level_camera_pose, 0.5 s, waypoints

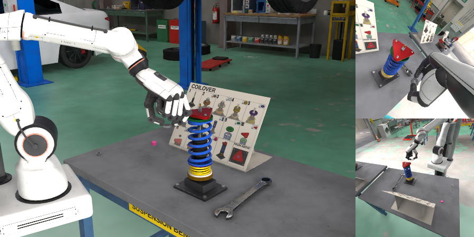R -37 412 1193, 0 100 -1, 96 0 -28, 11, tips 24 43 155, 25 87 156, 9 63 92, -14 61 82, -31 59 74. Camera 1391, -1 31 95, 100 2 0
R491603548500600499596500472011t500500500i500500500m500500500r500500500l500500500

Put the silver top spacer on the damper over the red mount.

R504583558500600500598500519000t500504499i500496498l501500500
